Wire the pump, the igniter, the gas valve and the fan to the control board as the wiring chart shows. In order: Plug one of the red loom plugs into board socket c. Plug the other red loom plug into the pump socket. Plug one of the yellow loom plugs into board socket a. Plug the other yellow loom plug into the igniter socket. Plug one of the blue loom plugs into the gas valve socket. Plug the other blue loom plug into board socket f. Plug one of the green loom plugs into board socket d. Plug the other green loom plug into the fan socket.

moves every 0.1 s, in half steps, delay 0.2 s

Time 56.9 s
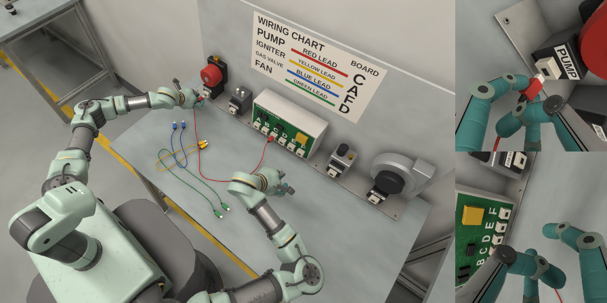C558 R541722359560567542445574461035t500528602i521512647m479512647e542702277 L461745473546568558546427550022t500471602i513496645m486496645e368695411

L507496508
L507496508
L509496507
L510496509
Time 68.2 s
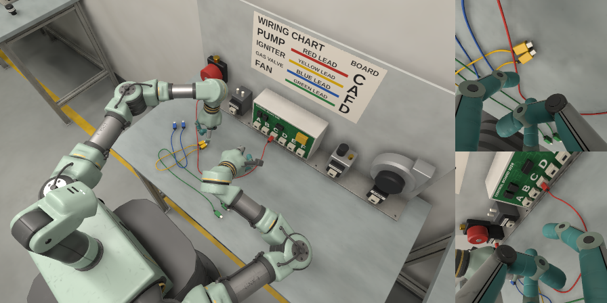C558 R507705377535556575473583451035t500528602i521512647m479512647e535701292 L472735415482598489584521550036t500472603i521488647m478487646e413673410

L488542492500496500500
L484566492502494499500
L484576493501494497500
L487572494
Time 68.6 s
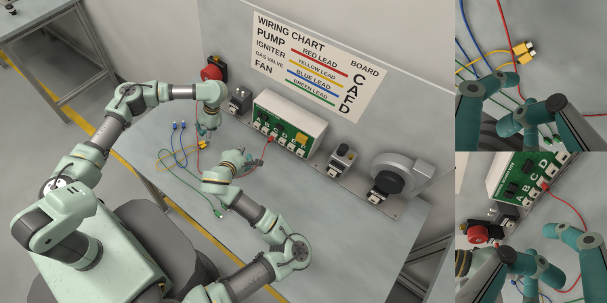C558 R507706377535555576473583451035t500528602i521512647m479512647e535701292 L471739414482598489584521551037t500471602i521488647m478487646e411677410

L491562495
R498496496 L496544495
L498530496
L502516495
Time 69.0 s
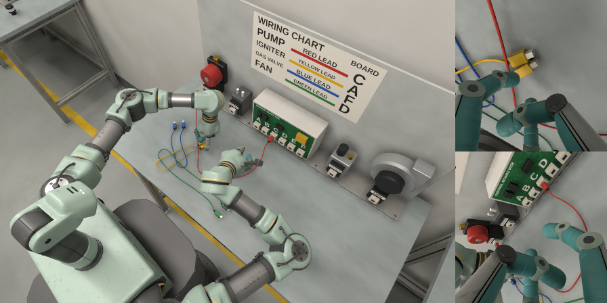C558 R507706377535556575473583451035t500528602i521512647m479512647e535701292 L469750414483598489583521552036t500471603i521488647m478487646e410684410

L506506493
L513504488
L520504485i500502501
L527504481i498503501
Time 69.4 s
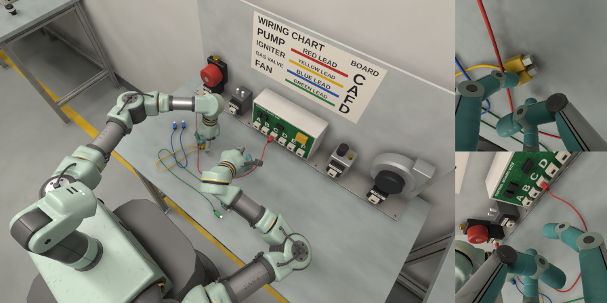C558 R507705377535555576473583451035t500528602i521512647m479512647e535701292 L470752414483598489583520553037t500471603i522487646m478487646e410685410

L530506479i494506500
L530506477i489510498
L527506481i488511496
L519500484
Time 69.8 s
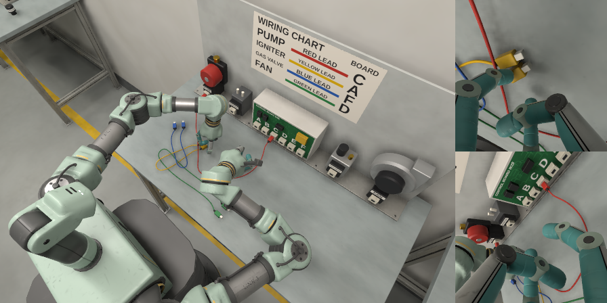C558 R507705377535555576473583451035t500528602i521512647m479512647e535701292 L473752412482598490583521553042t500471602i528483649m478487646e415685409

L511490491
L502470506499506498500i493508498
L496452521499514498500i496505499
L492452523
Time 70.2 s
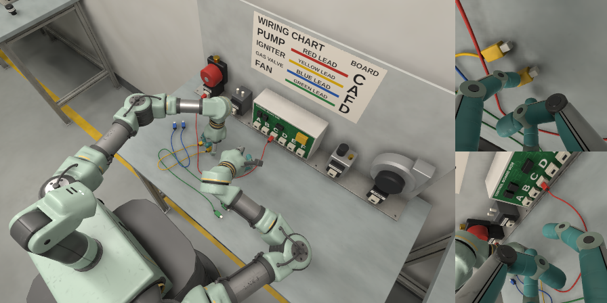C558 R507706377535556575473583451035t500528602i521512647m479512647e535701292 L476752410482598489583521552033t500472603i518492645m478487646e417685408

hold
L495484504500504500500
hold
hold
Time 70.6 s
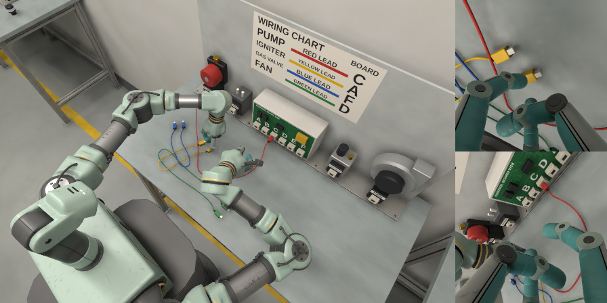C558 R507705377535555576473583451035t500528602i521512647m479512647e535701292 L476746414482598490586520547031t500471602i515495645m478487646e416682409

hold
Li501498500
Li504494501
Li506493502
hold
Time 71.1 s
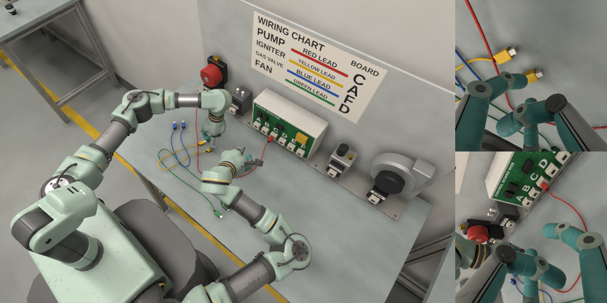C558 R507705377535556575473583451035t500528602i521512647m479512647e535701292 L475746414482598490586521547031t500472603i515495645m478487646e416681409

hold
hold
hold
hold
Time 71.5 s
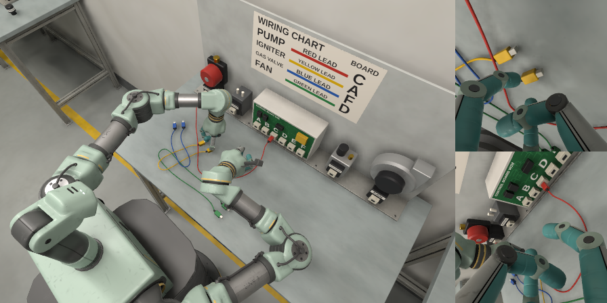C558 R507705377535556576473583451035t500528602i521512647m479512647e535701292 L475746414482598490586521547036t500472603i521488647m478487646e416681409

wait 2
L500518494
L498540490
L500554489
L500552494e511532491
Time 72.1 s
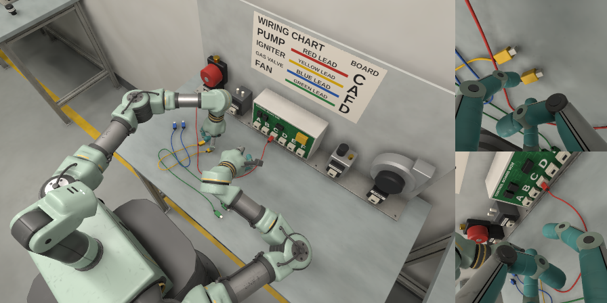C558 R507705377535555576473583451035t500528602i521512647m479512647e535701292 L475746414482598490586521547036t500471602i521488647m478487646e416682408

L500536496
hold
hold
hold
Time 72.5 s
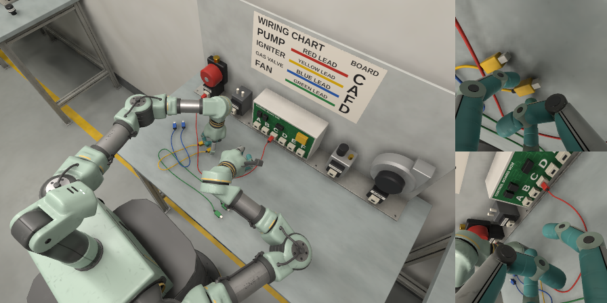C558 R507705377535556575473583451035t500528602i521512647m479512647e535700292 L476754413482598490586521547036t500472603i521488647m478487646e417686408

hold
hold
hold
hold
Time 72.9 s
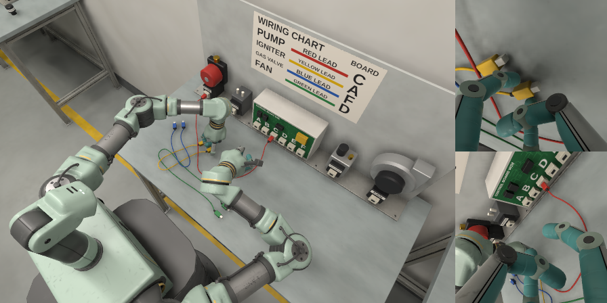C558 R507705377535556576473583451035t500528602i521512647m479512647e535700292 L476756413482598490586521547036t500472603i521488647m478487646e417687408

hold
L497496499
hold
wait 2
Li492505500m508505500
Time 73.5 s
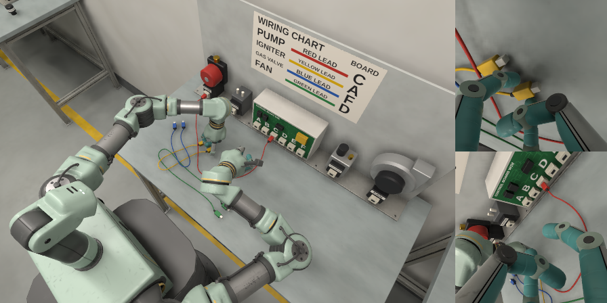C558 R507705377535556576473583451035t500528602i521512647m479512647e535700292 L475755413482598490586521547036t500471603i521488647m478487646e417687408

Li493504501m507504501
Li493504501m507504501
Li491505499m508504500
Li490505498m509505499
